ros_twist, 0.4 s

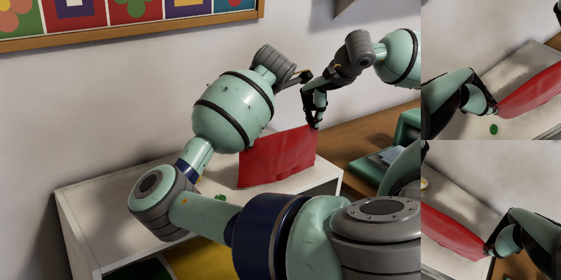R 546 -184 132, -7 0 -100, 100 -3 -7, 0, tips 15 38 125, 17 52 126, 6 45 63, -10 43 56. L 552 9 133, -8 0 -100, -100 2 8, 0, tips 16 -40 126, 19 -52 126, 6 -45 63, -10 -43 56. Camera -82 498 566, 75 -46 -48, -52 -85 0

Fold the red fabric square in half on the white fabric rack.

right_twist: {linear: {x: 0.089, y: -0.004, z: -0.063}, angular: {x: 0.01, y: 0.41, z: 0.00}}
right_gripper: {position: 0.000}
right_thumb: {thumb_x: 0.000, thumb_y: 0.000, thumb_z: 0.000}
right_index: {index_x: 0.000, index_y: 0.000, index_z: 0.000}
right_middle: {middle_x: 0.000, middle_y: 0.000, middle_z: 0.000}
right_ring: {ring_x: 0.000, ring_y: 0.000, ring_z: 0.000}
left_twist: {linear: {x: 0.089, y: -0.002, z: -0.061}, angular: {x: 0.01, y: 0.39, z: 0.02}}
left_gripper: {position: 0.000}
left_thumb: {thumb_x: 0.000, thumb_y: 0.000, thumb_z: 0.000}
left_index: {index_x: 0.000, index_y: 0.000, index_z: 0.000}
left_middle: {middle_x: 0.000, middle_y: 0.000, middle_z: 0.000}
left_ring: {ring_x: 0.000, ring_y: 0.000, ring_z: 0.000}
